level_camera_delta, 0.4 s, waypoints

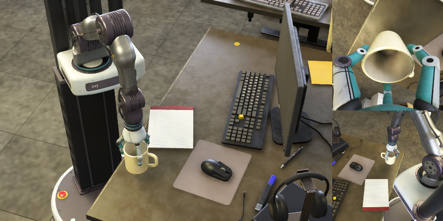R -122 1231 1170, 0 100 0, 98 0 -21, 73, tips 0 -43 123, 38 22 123, -37 21 123. Camera 1350, -1 67 75, 100 2 0

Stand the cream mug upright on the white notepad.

R569489639500500500485t500523495i470482491m531483490
